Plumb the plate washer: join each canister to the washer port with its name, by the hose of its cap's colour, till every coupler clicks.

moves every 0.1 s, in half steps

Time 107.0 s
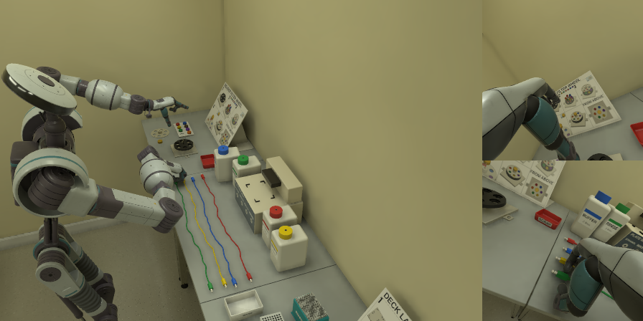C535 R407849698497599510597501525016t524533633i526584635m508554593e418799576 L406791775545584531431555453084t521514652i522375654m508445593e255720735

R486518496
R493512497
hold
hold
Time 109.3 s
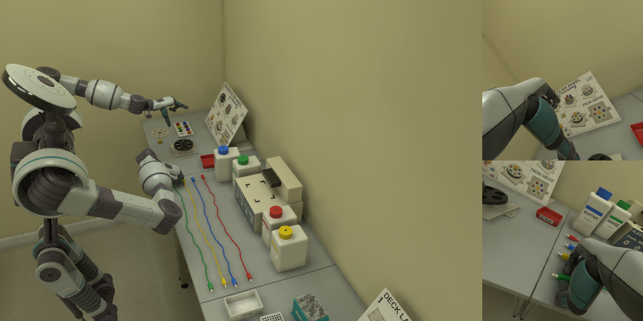C535 R406851698497599511597500525005t524539634i527574635m508554593e417800575 L406790775545584531431555453084t521514652i522375654m508445593e255720735

Rt500506497i501494497m500500498
R500506500t501513493i502488493m500499496
Rt502518491i503482490
Ri503484492m500500496
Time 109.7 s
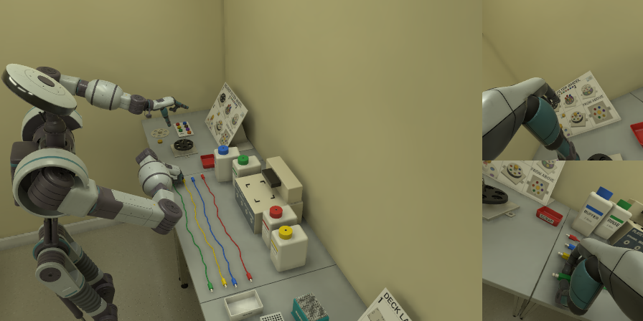C535 R406852698497599510597500525001t524541632i527572634m508553589e417800575 L406791775545584531431555453084t521514652i522375654m508445593e255720735

Rt502518492i503483492m500500496
R500504500m500500496
Rm500500496
Rt503518492m500500496
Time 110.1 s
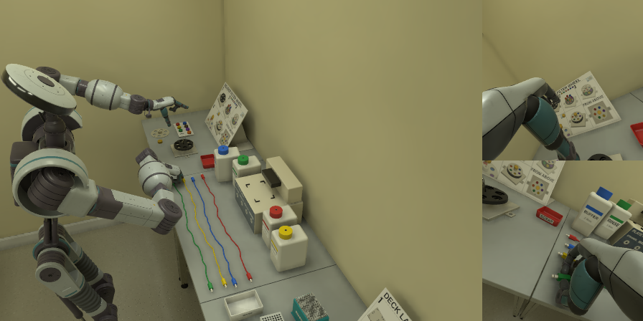C535 R405852698497599510597500525001t523541632i530572634m509554584e417800575 L406790775545584531431555453084t521514652i522375654m508445593e255720735

hold
R502502501m500500496
R503486499497498496500
R502464496494494493500
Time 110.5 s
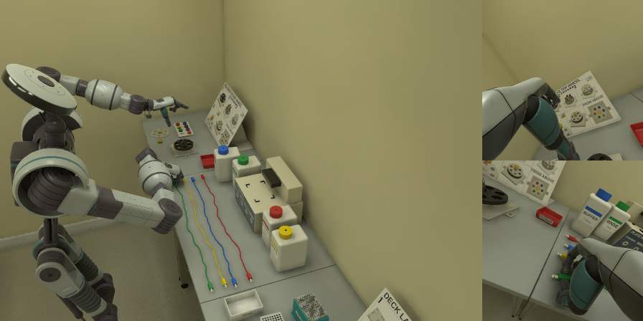C535 R406850697498600509597499526001t523542633i530572635m509554580e418799576 L406791775545584531431555453084t521514652i522375654m508445593e255720735

R502442492490488484500t504518491m500502499
R501434487487482476500e531448519
R500432485484478473500e534438522
R503432484482478472500e534438522
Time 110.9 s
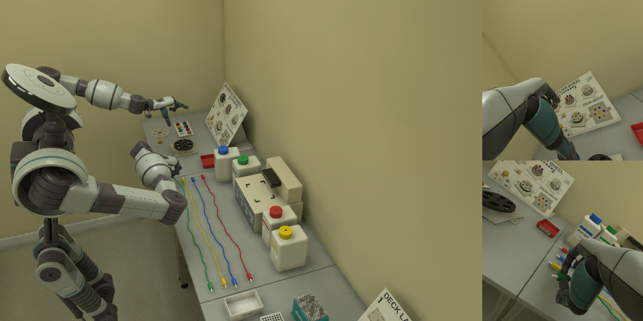C535 R407836695514599501591486539002t524542633i530572635m509556579e423790579 L406790775546584531431555453084t521514652i522375654m508445593e255720735

R501434483480480471500e524450520
R501434483480480471500e513470515
R501434483482478472500e509478509
R503436484482478472500e508484506
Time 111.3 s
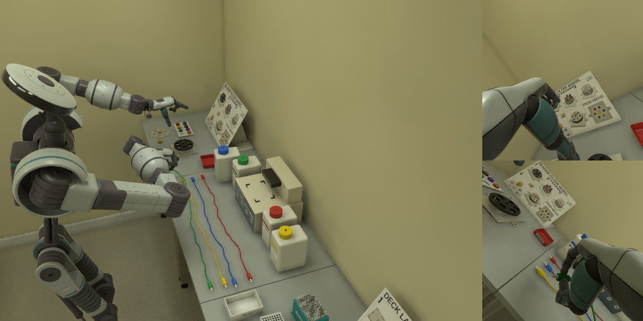C535 R408821691535593492580474555002t524542633i530572635m509556579e427782581 L406791775545584531431555453084t521514652i522375654m508445593e255720735

R506434483483480470500e509480504
R508436484482480472500e506488501
R513438486482480472500t505518491i500483490e507494494
R518444486482480472500e505502489
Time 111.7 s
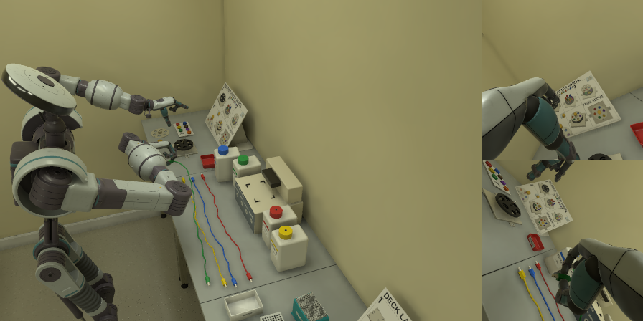C535 R411808687554583488565467569002t524542633i529572635m509556579e429780581 L406791775545584531431555453084t521514652i522375654m508445593e255720735

R526446488483478470500e513492486
R534448489483478470500e520486481
R541454493483480470500e524482476
R549458494483480470500e525484470
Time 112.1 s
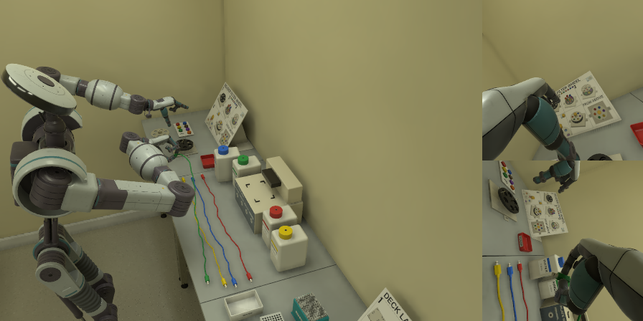C535 R419796685573568488546465582002t526541633i528572635m509556579e433778577 L406790775546584531431555453084t521514652i522375654m508445593e255720735

R559460497483480470500e528482463
R567466498484478473500e539466459
R581472502484478473500e548446454
R593478504484480473500e550436450
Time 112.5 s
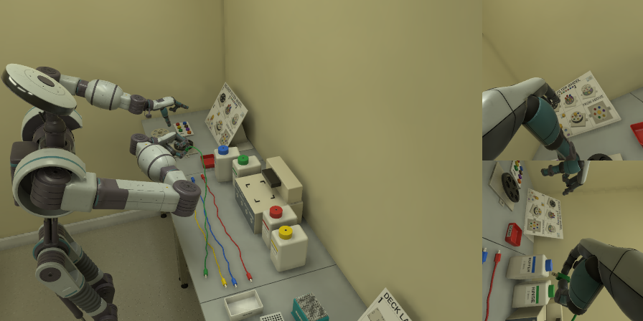C535 R434788685586550493526468591002t526541633i528572635m509556579e440770569 L406791775545584531431555453084t521514652i522375654m508445593e255720735

R602484508486480474500e544438448
R608490510487480476500i502484491e540444448
R611494512488482479500e534448450
R614498511488482479500e530452454
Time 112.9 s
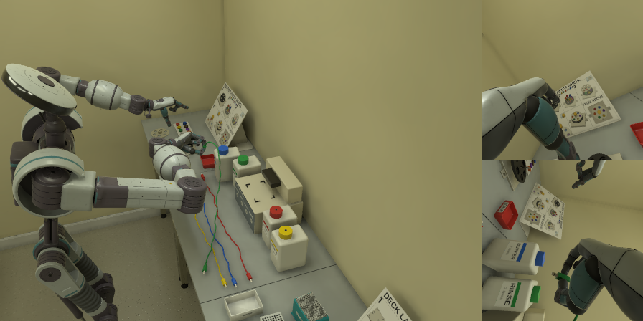C535 R457785688594533500509475596002t526542633i529572635m509556579e448759560 L406791775545584531431555453084t521514652i522375654m508445593e255720735

R613498513488482479500e524454458
R613500513488482479500e520458463
R615498514490482480500e517458468
R613504513489484482500e514466474
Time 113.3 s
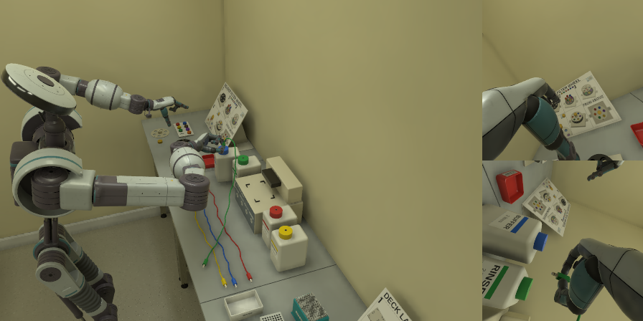C535 R480784691598518508495484599002t526542633i529572635m509556579e452749553 L406791775545584531431555453084t521514652i522375654m508445593e255720735

R609508513490484484500e511476481
R600510513491486487500e506482487
R579510510493490490500e503490495
R554506507496494494500e501496498
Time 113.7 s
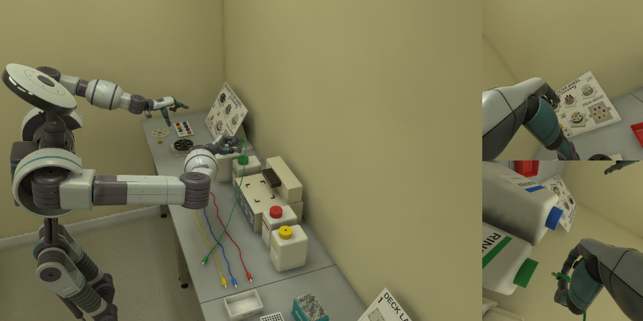C535 R499785694598509515486491599002t526542633i529572635m509556579e454746551 L406790775545584531431555453084t521514652i522375654m508445593e255720735

R527506504e501500498
hold
hold
hold
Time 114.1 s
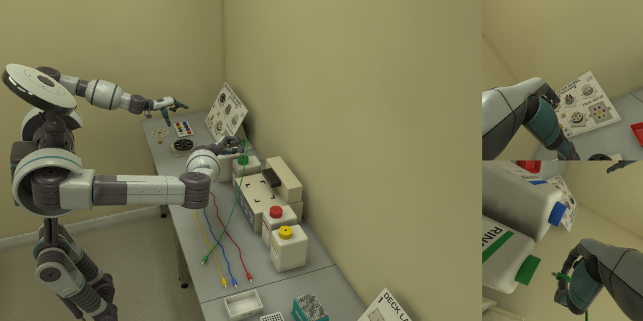C535 R501785694598509516485491599002t526542633i529572635m509556579e454746551 L406791775545584531431555453084t521514652i522375654m508445593e255720735

R500502500
hold
hold
hold
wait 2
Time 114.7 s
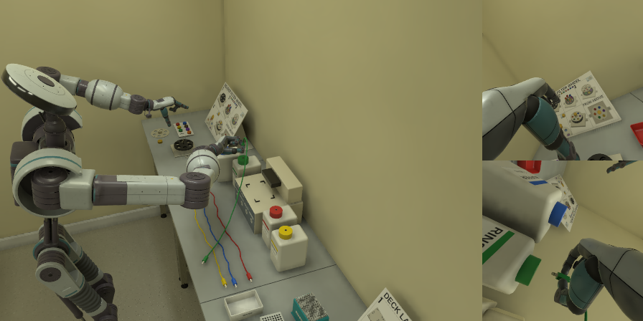C535 R501785694598509516485491599002t526542633i529572635m509556579e454746551 L406791775545584531431555453084t521514652i522375654m508445593e255720735

hold
hold
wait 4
R500514491
R500530482498498499500
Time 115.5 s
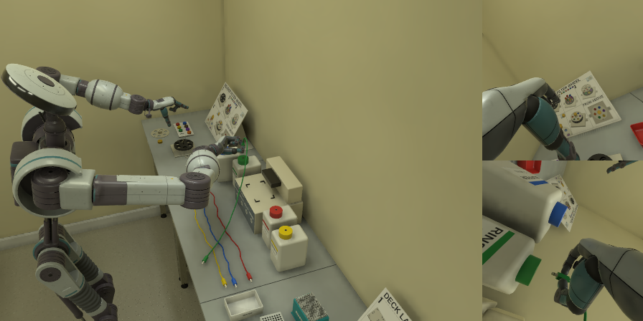C535 R501786694598509516485491599002t526542633i529572635m509556579e454746550 L406790775545584531431555453084t521514652i522375654m508445593e255720735

R500540482
R501532489498500499500e498514495
R498526495e497510501
R498518499e496508503
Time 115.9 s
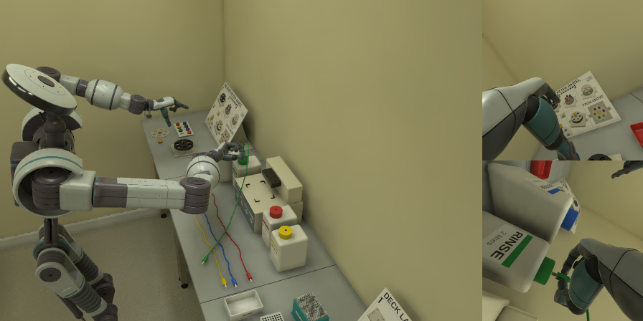C535 R501793691598509516485493599002t526541633i529572635m509556579e454750548 L406790775545584531431555453084t521514652i522375654m508445593e255720735

R500512500e497508501
R500510500e499506502
Re499504502
Rt503519490i502483491
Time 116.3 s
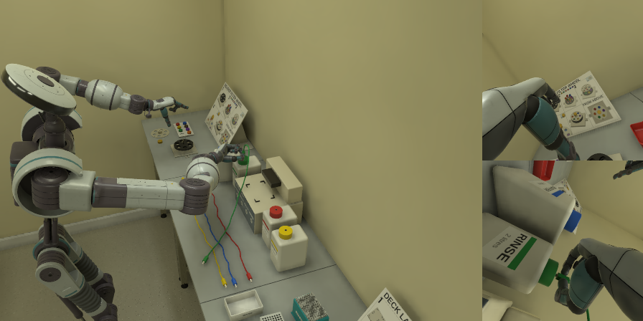C535 R501795691598509516485493599001t526543633i529571635m509556579e453751549 L406791775545584531431555453084t521514652i522375654m508445593e255720735

hold
hold
hold
hold
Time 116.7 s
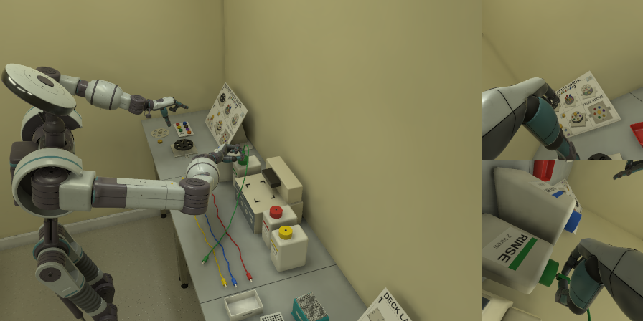C535 R501795691598509516485493599001t525542633i527571635m509556579e453751549 L406791775545584531431555453084t521514652i522375654m508445593e255720735

R499504502
R497508501
R497512501
R499514502
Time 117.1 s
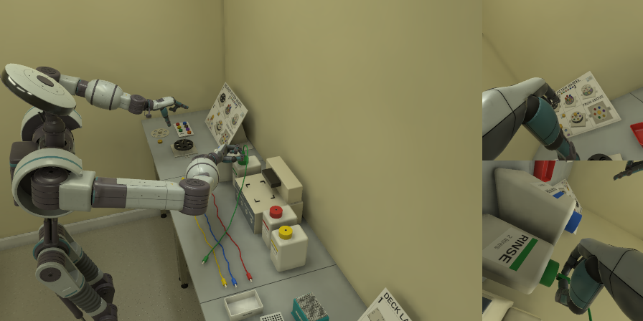C535 R501796690598509516485493599001t525543633i527571636m509556579e453752548 L406790775545584531431555453084t521514652i522375654m508445593e256720735

R499508502
hold
hold
hold
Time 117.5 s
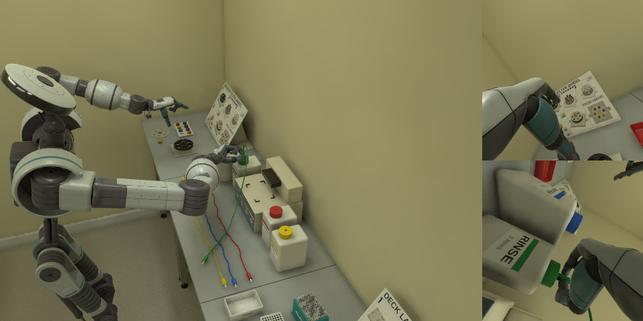C535 R501796690598509516485493599001t525543633i527571636m509556579e453752549 L406791775545584531431555453084t521514652i522375654m508445593e256720735

R499510502
hold
R500512500
R502512501
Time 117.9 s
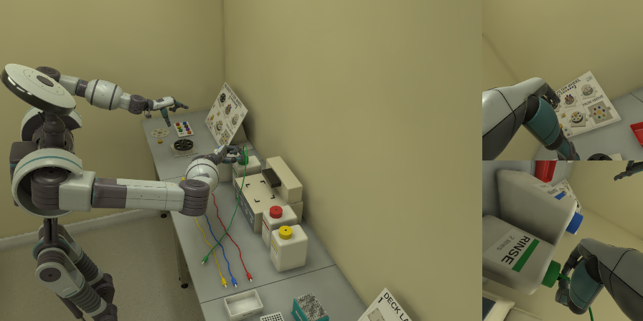C535 R501796690598509516485493599000t525543633i527572636m509556579e453752549 L406790775545584531431555453084t521514652i522375654m508445593e255720735

R502512501
hold
hold
R502512501
hold
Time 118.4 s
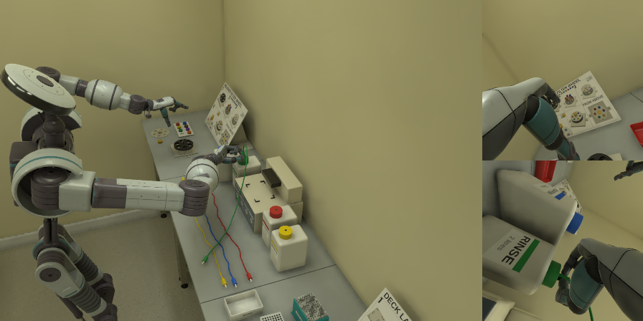C535 R501797690598509516485492599000t525543633i527572636m509556579e453753549 L406791775545584531431555453084t521514652i522375654m508445593e256720735

hold
R500514500i504482489
R500516500
R503518499
R503518499
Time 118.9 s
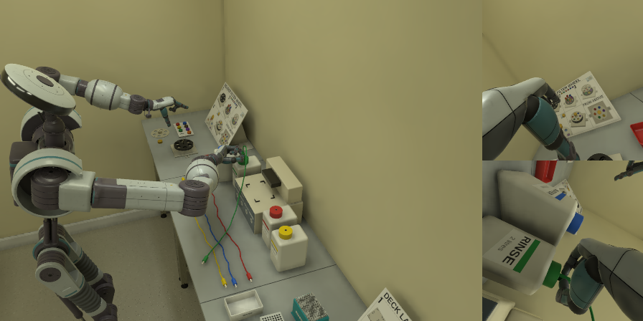C535 R501797690598509516485492599000t524543633i527572636m509556579e453753548 L406790775545584531431555453084t521514652i522375654m508445593e255720735

hold
Rt503518490
hold
hold
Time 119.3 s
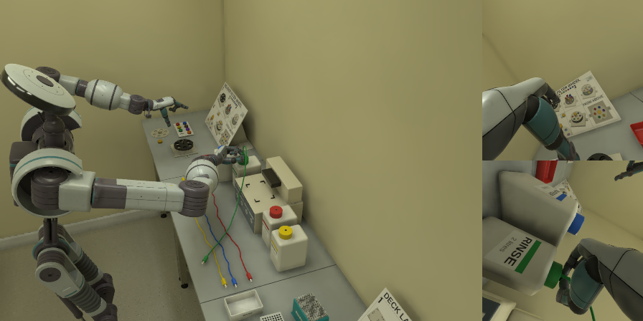C535 R501798690598509516485492599000t523543633i527572636m509556579e452754548 L406791775545584531431555453084t521514652i522375654m508445593e256720735

hold
hold
hold
Rt502509496i502490495
R501506498t499500500i500499500
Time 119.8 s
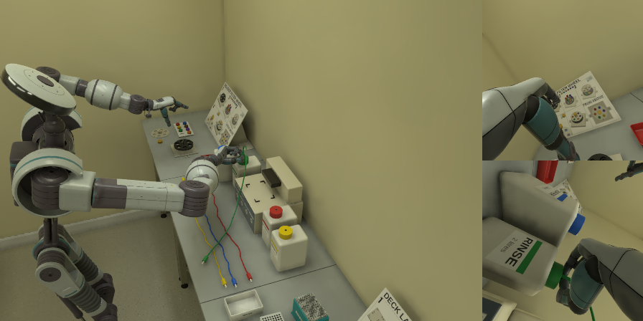C535 R501798690598509516485493599000t523543633i527572636m509556579e452754548 L406790775546584531431555453084t521514652i522375654m508445593e255720735

Rt500499500i500501500
R503502499
R504484500t501499500i500501500
R504464500t501498500i500501500e507474499
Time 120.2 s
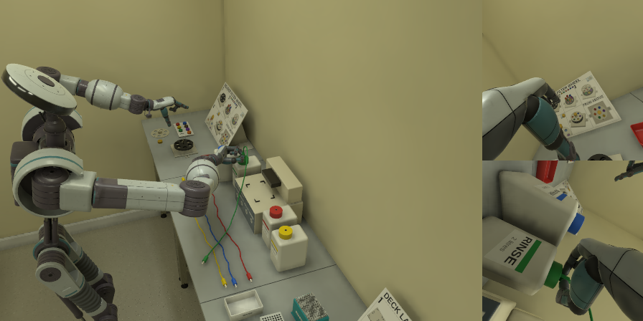C535 R501796690598509516485493599003t524541633i527574636m509556579e453753548 L406790775545584531431555453084t521514652i522375654m508445593e255720735

R504454502t500494500i499505499m500500501e507466499
R504458502t500493500i499507499m500499506e506470501
R501474503t500496500i499505499m500498509
Rt501500500i500502500m500499509 L500504500499500502500
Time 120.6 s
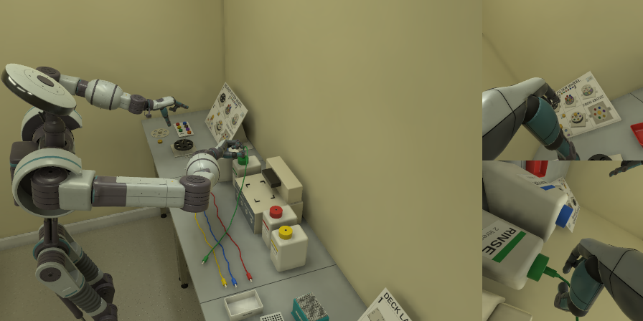C535 R501789691598509516485493599011t524535633i526580635m509554586e454747548 L406790775545584531431555453084t521514652i522375654m508445593e255720735

Ri500499500m500500507
Rt500502500m500500505
Rm500500503
R500502500500502500500t500504500i501496500
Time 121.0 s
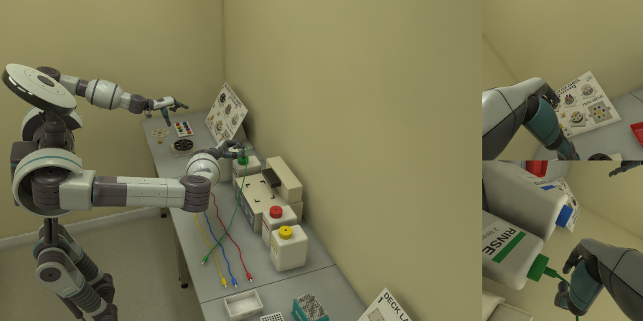C535 R501789691598509516485493599009t524538633i526579635m509554592e454747548 L406790775545584531430554453084t521514652i522375654m508445593e255720735

R500504500i501495500
R500506500t500503500i500495500
R500506500t500503500i500495500
R500506500i501495500
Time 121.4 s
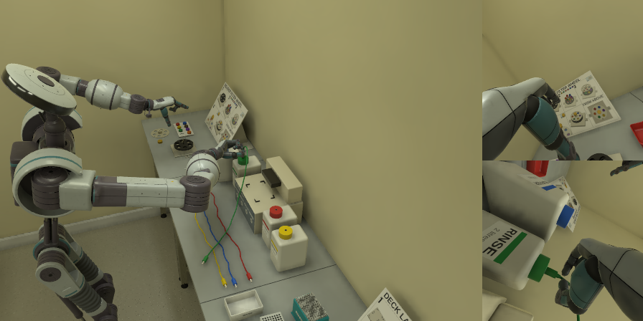C535 R501789691598509515486493599001t524542633i527572635m509554593e454748548 L406790775545584531430554453084t521514652i522375654m508445593e255720735

Rt500503500i501495500
R500504500t500503500i501495500
Rt500504500i500495500
Rt500504500i500495500
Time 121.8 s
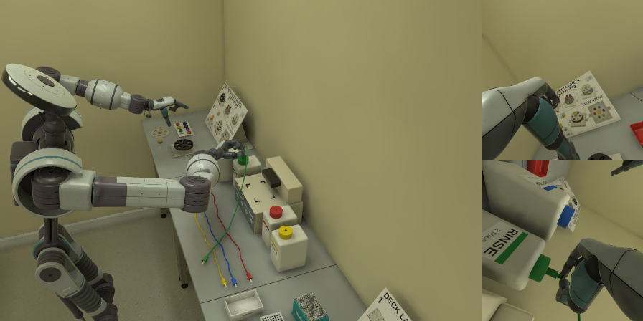C535 R501790691598509515486493599000t524545634i527567636m509554593e454748548 L406790775545584531430554453084t521514652i522375654m508445593e255720735

Rt500505500i500495499
R500502500t500505499i501495498
Rt501504497
Rt502509495i502491494m500500497
R500504500t502510495i502490494m500499496
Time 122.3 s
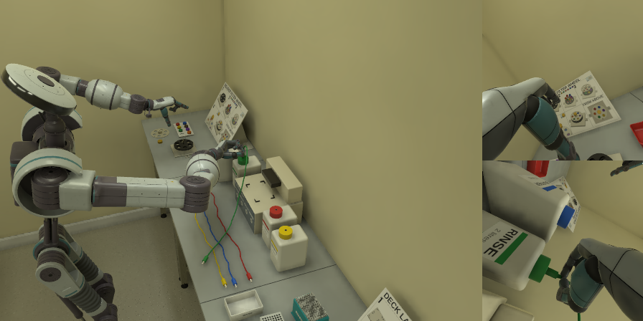C535 R501790691598509515486493599000t524546633i528565636m509554592e454748548 L406790775545584531430554453084t521514652i522375654m508445593e255720735

R500504500m500500496
Rt501510495i502490494m500500496
Rt502512494i503488493m500500496
Rt502514493i503486492m500500496
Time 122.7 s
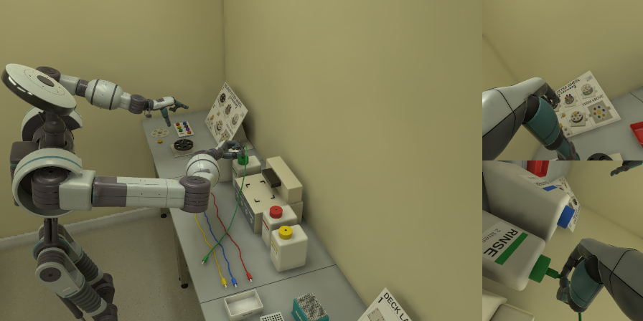C535 R501790691598509515486492599000t524547633i528565635m509554586e454748548 L406791775545584531430554453084t521514652i522375654m508445593e255720735

Rt503517491i504484490m500500496
R501500498t503519489i504482488m500500496
Rt503520488i504481487m500500496
R503498499m500501497
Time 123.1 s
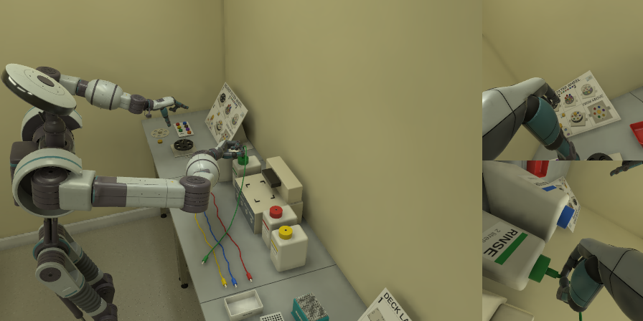C535 R501790690598509515486493599000t524547633i528565636m509554581e454748548 L406791775545584531430554453084t521514652i522375654m508445593e255720735

Rm500501498
Rm500502498
hold
hold
R502502501t502517490i503484488m500500501 Lt500498501i500498500
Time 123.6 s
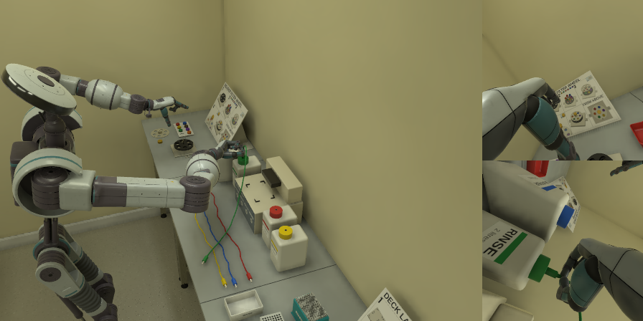C535 R501789691598509515486493599000t525547633i528565636m509556578e454748548 L406790775545584531430554453084t521514652i522375654m508445593e255720735

R501504503t501505495i501497494m500499506
Rt500490501i498513499m500499510
R500504500t499485501i497517500m500501509 L502502496t500498501i500501501
Rt499484502i497518501m500500507 L507502481500502500500t500497501
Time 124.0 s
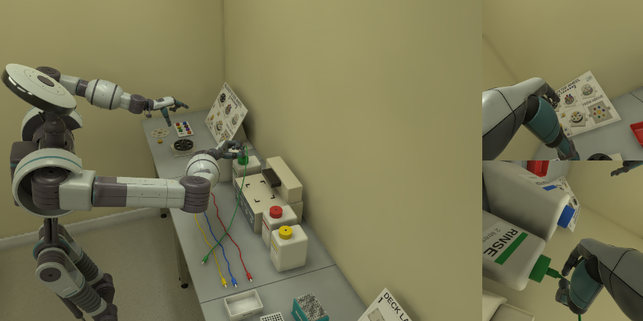C535 R502790691598509515486493599005t524540633i527576635m509555587e454748548 L406791774545584531430554453082t522511653i522373654m508445593e256720735

R498500499t500491500i499509500m500499505 L512502459500504500500i500506501
R486498498t500498500i500502500 L521500431499506502500t500495500
R469494495e502496496 L529500405499510502500t499494500i499504500
R447488491t500501500m500500501e503494495 L532502394499510502500t499492500i499499499
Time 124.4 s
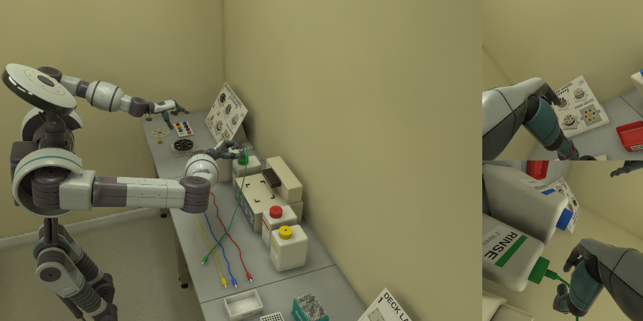C535 R498790690598509515486493599017t524532634i526584635m509554592e454748548 L410791761546584528428554456070t522505653i522384657m508445593e257720736

R431478488e503490495 L533502392499510502500t500496500i500499498
R413472488e503490495 L534502390498512504500t500494500i500500498
R403466481e503490495 L534502390498512504500t500495500i500503498
R404466464504504502500e504496486 L534506390496512503500t500493500i500506499
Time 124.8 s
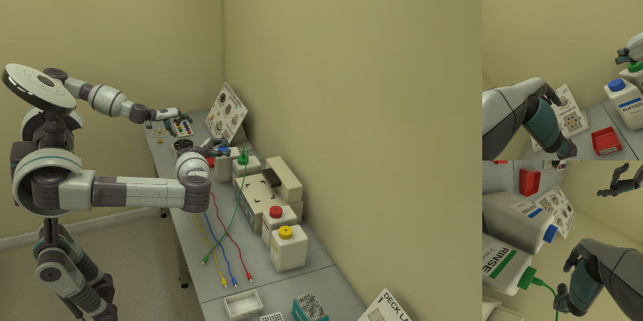C535 R481784687598509516485493599016t524532633i526584635m509554593e455746546 L417791738546585524424552461062t521498654i522386655m508445593e264723739

R415470445509506504500e505502471 L534504390496512503500t500491500i500508500
R442482420512510508500e506514450 L534504388498512504500t501491498i500510496
R466490403515512509500e504520429 L534502388499514502500t501490492i501510490
R489498391516514512500e501526412 L535506388498514504500t501491487i500506493
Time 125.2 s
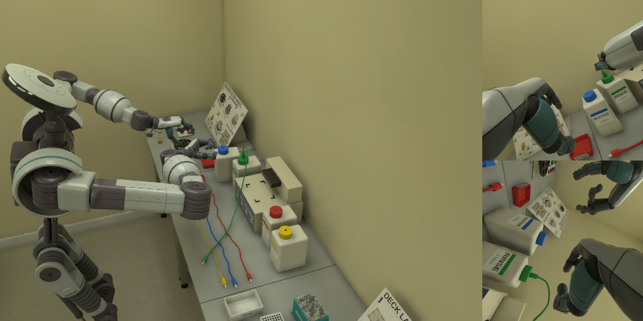C535 R468780672598514511491484598016t524532633i526584635m509554593e456748536 L424792715547586519420550468043t522486651i522400650m508445593e274729742

R501500388516514512500e497526406 L535506391498512504500t500496492i501504492
R506504388516514512500e495526403 L535508391496512503500t501496491i501504492
R506506388519514511500e490524403 L534508390496514503500t502494491i502504492e582530509
R508504389519514511500e485520400 L534506390498514504500t501494492i501504493e588528506
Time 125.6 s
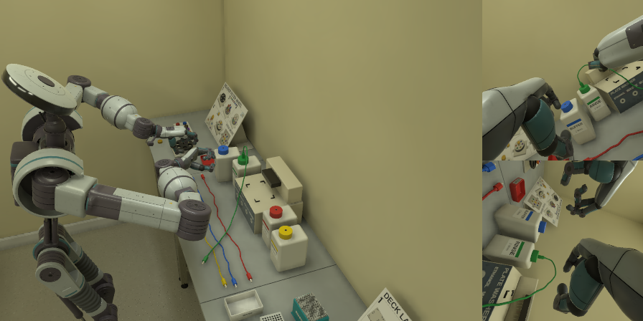C535 R468781649598521505501471596016t524532633i526584635m509554593e455753516 L431793692546588513416548474032t524478638i524406639m508445593e290735744

R508504389518514513500e480516400 L534508390498514504500t500496496i501504496e592532501
R509506387516516512500e477516399 L534512390498516504500t500498499i501504498e594536497
R509506387517516510500e472512399 L535512391498516504500t500498499i500504499e598536493
R509504387517514510500e467506396 L535510391496516503500i500505500e601534487
